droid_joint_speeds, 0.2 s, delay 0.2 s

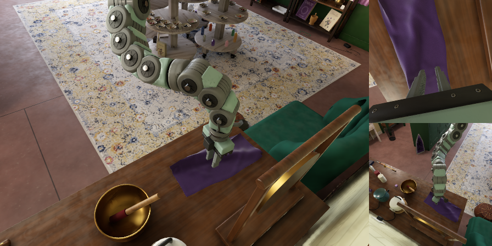R joints -30 5 21 22 42 -34 126, 561 70 76, 0 0 -100, 99 -12 0, 26. Torso joints 566. Base. Camera 854 -315 775, -52 43 -74, 59 80 5

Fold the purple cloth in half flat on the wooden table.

[-0.01, -0.02, 0.18, -0.12, 0.31, 0.12, -0.31, 0.77, 0.001, 0.000, 0.000, 0.00]
